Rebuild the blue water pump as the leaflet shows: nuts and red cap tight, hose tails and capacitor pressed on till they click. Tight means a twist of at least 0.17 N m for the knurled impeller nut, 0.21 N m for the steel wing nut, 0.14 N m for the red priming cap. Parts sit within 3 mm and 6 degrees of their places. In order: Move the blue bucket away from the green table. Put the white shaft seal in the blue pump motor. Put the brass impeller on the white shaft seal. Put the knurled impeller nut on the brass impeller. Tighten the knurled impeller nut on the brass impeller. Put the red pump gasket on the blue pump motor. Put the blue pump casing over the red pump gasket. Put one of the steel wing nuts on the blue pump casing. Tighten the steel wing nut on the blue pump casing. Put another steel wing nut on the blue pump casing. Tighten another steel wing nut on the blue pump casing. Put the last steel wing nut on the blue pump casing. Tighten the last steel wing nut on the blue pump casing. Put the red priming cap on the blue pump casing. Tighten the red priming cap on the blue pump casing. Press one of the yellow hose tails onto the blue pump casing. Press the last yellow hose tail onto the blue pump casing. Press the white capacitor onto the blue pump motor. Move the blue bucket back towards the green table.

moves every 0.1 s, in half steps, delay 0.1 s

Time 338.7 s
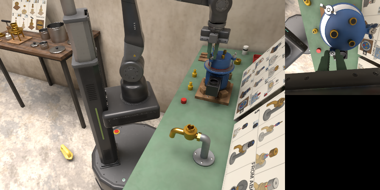C538 R570620467500600499580500441014e486530488

R503500505501612498500
R503500505501606498500
R503500503501568498500
R503500503
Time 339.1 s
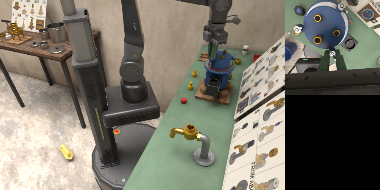C538 R570620468499600499515499401014e486531488

hold
R503500503501500498500
hold
R499500502500500500500
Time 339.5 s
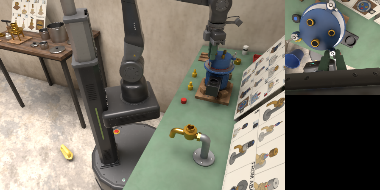C538 R570620468499600499510499401014e486531488

hold
hold
hold
R499500502500500500500
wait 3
R500500500500498500525
R502500501500494500500
R503500503501484498500
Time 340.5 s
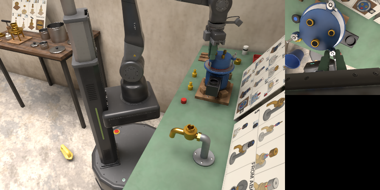C538 R570620468499600499511499401014e486531488

R503500503501448498500
R499498502500408500500
R500498500500390500500
R500500500500388500500
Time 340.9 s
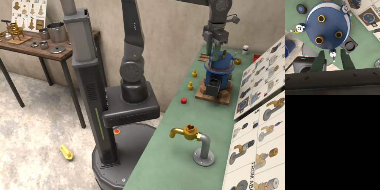C538 R571620468500600500556500417039e486530488

R498500499500388500500
R498500499500386500500
R500498500500386500500
R499500502499386502500
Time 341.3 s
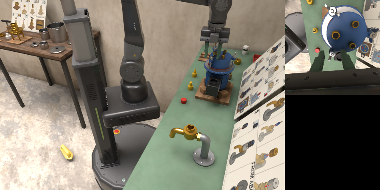C538 R571620468501600500599499487039e486530488

R499500502499388502500
R500500500500388500500
R498498499500386500500
R498498499500386500500
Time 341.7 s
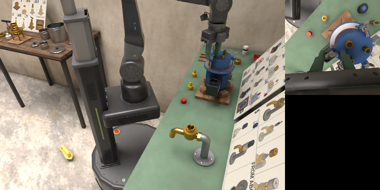C538 R571620468500600500575500566039e486530488

R500500500500388500500
R500500500500388500500
R500500500499386502500
R500498500500386500500
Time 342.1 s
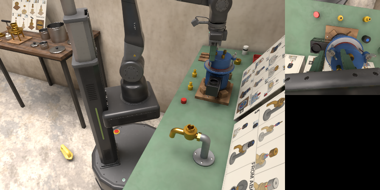C538 R571620468500600500501500600039e486531488

R499500502500388500500
R497500501500388500500
R498500499500386500500
R498500499500386500500
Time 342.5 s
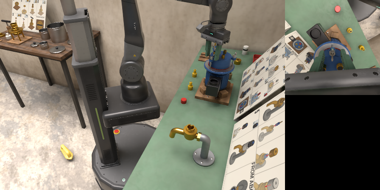C538 R571620468500600500425500567039e486531488

R499500502498386499500
R499500502498388499500
R500500500500388500500
R500498500500386500500
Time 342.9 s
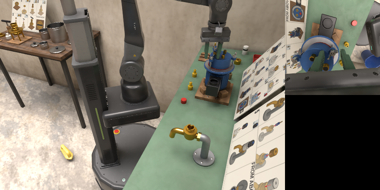C538 R571620468500600500401500488039e486531488

R500498500500386500500
R497498501500388500500
R497500501500388500500
R499500502500394500467
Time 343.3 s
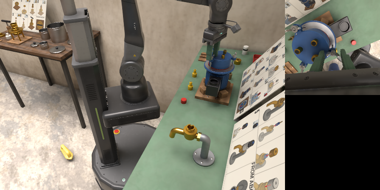C538 R571620468500600500443500418039e486530488

R500500500500434500500
R500500500500476500500
hold
hold
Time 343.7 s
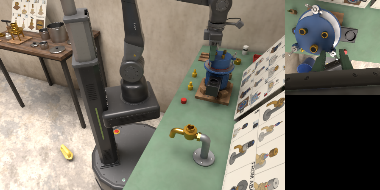C538 R571620468500600500480500402015e486530488

hold
R499498502500508500500
R499498502500548500500
R499500502500588500500
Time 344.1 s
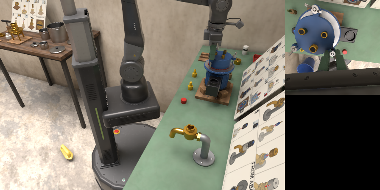C538 R571620468500600500474500403014e486531488

R499500502500608500500
R499500502500612500500
R499500502500612500500
R499500502500612500500
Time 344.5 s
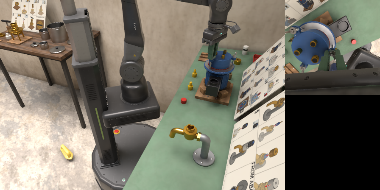C538 R571620468500600500413500451014e486530488

R499500502500612500500
R501500503500608500500
R499500502500588500500
R499500502500568500500
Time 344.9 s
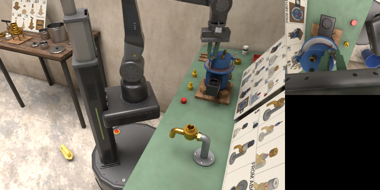C538 R571620468500600500404500528014e486531488

R499500502500558500500
R499500502500554500500
R499500502500542500500
R499500502500528500500
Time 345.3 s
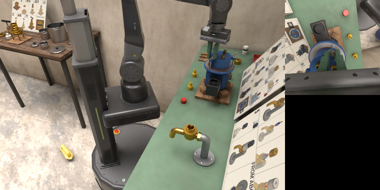C538 R571620468500600500424500564014e486531488

R499500502500522500500
R499500502500520500500
R499500502500520500500
R499500502500520500500
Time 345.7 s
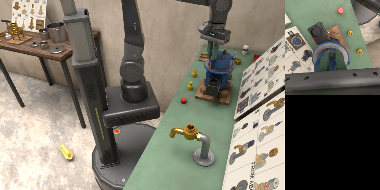C538 R571620468500600500434500575014e486531488

R499500502500520500500
R499500502500520500500
R499500502500520500500
R499500502500520500500
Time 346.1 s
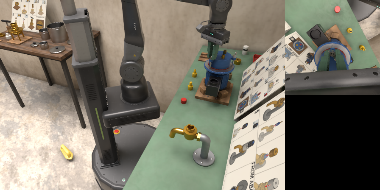C538 R571620468500600500445500584014e486531488

R499500502500500500500
hold
hold
hold
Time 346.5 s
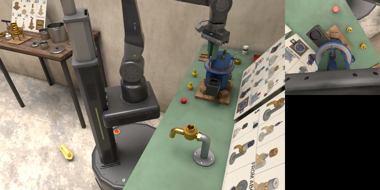C538 R571620468500600500447500585014e486531488

hold
R499500504500504500500
R498502506500512500500
R498502506500516500500
R498502506502518501500
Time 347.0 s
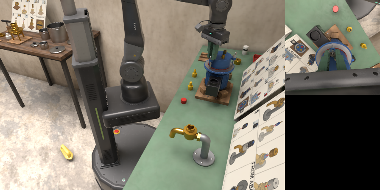C538 R571620468500600499451501587014e486530488

hold
hold
R499500502500500500500
hold
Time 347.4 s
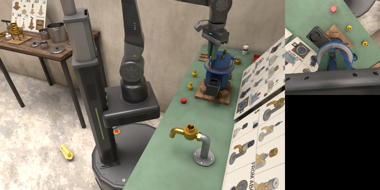C538 R571620468500600499456501590014e486530488

hold
hold
R499500502500500500500
hold
hold
hold
R499500502500500500525
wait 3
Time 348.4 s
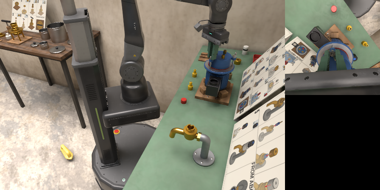C538 R571620468500600499455501589015e486530488

hold
hold
hold
R499488502502504501500
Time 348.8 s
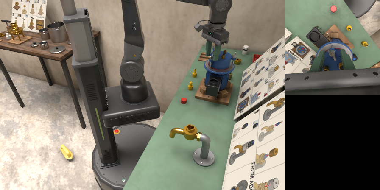C538 R571620468500600499455501589039e486531488

R499474504502506501507
R480486497500498500500
R453518484500490500500
R429552472500478500500
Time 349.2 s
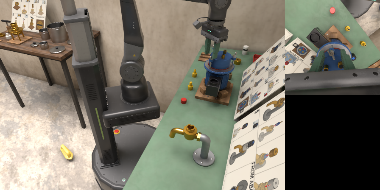C538 R566619467500600500454500589039e481530489

R420574469500464500500
R421586471500456500500
R424592474500454500500
R437594479500458500500
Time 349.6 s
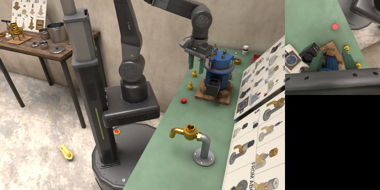C538 R549637460500600500429500571046e476530489

R453592484500462500500
R472586489498470499500
R488574492498482499500
R497556497
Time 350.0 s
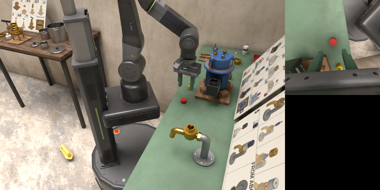C538 R542656458500600500416500554046e486530487

R498540499
R499524502
hold
R500500500500500500500
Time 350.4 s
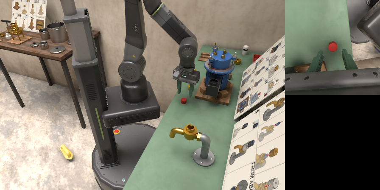C538 R542662458500600500415500553046e492531486

hold
hold
R498506499
R496518499
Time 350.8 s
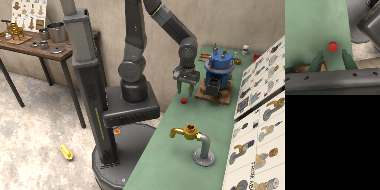C538 R542662457500600500415500553046e492531486

R494532498
R496540499
R496536501
R497528501
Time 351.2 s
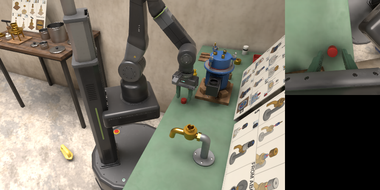C538 R541670457500600500415500553046e501532484

R500516500
R500506500500502500500
hold
R499498502500500500469
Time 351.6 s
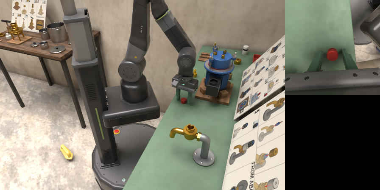C538 R541672457500600500416500554046e504533483

hold
hold
hold
hold
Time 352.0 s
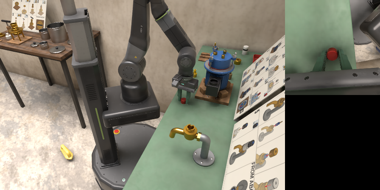C538 R541672457500600500416500554026e503533483

hold
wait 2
R500484500
R500464500498500499500
R499440502
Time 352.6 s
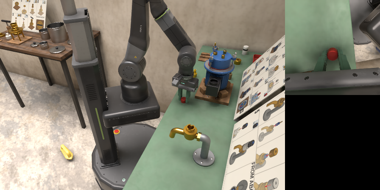C538 R541668457500600500416500554026e499532484

R501420503500498500500
R503402503500490500500
R507390504500480500500
R514382509500474500500
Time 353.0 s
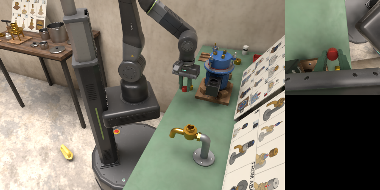C538 R542648458501600499412501547026e478530489

R521380511501470503500
R528384516501468503500
R537390523500468500500
R552398532500470500500
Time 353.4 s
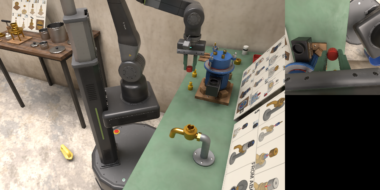C538 R548623461501600499403501526026e466531491

R569406540501470503500
R586424546501468503500
R595444551500468500500
R591474550501472498500
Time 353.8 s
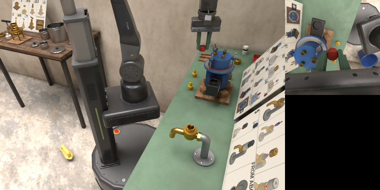C538 R564606470500600499400500503026e476530489

R580500546503478499500
R553528531502486501500
R528546516500492500500
R511544506
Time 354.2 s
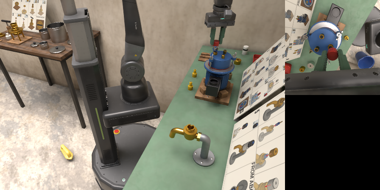C538 R577610477499600500400499492026e488531489

R501530503
R497516501
hold
R500500500
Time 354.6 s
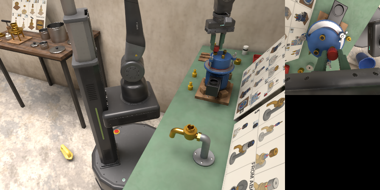C538 R577615478500600500400500491026e489531489

hold
hold
R498504499
R498510499
R500512500
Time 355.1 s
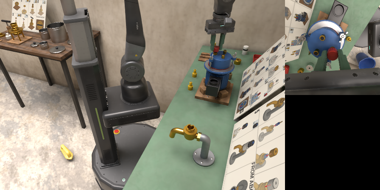C538 R577616477500600500400500491026e489531489

R499510502500502500500
R497508501500516500500
R498506499500530500500
R498506499500536500500
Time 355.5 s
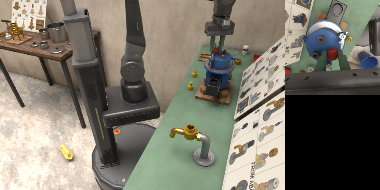C538 R577618477500600500400500503026e490531489

R498506499500536500500
R496504499500536500500
R496502499500542500500
R496502499500568500500
